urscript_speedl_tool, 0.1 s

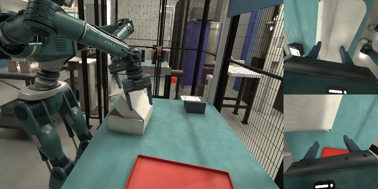R 10 282 663, 23 97 -1, 93 -21 31, 80. L -67 247 833, 33 94 -8, -91 34 23, 60. Base. Camera 442, 2 34 94, 100 -5 0

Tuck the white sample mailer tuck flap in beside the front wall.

speedl(in_tool([0.036, 0.063, 0.040, 0.11, 0.10, -0.68]), a=5) # right
rq_move(69) # right
speedl(in_tool([0.000, 0.000, 0.000, 0.00, 0.00, 0.00]), a=5) # left
rq_move(116) # left
set_base([0.000, 0.000, 0.00])
